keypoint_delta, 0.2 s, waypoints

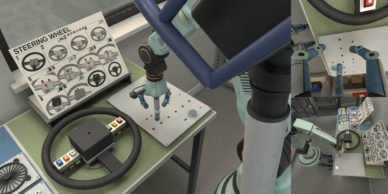R 5 711 710, 0 100 0, -8 0 100, 67, tips 0 -49 147, 33 19 147, -33 19 147. Base. Camera 823, -3 68 74, 100 5 0

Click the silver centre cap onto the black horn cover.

R537511516493501515509499490t500512500i495497500m505497500 B500500500
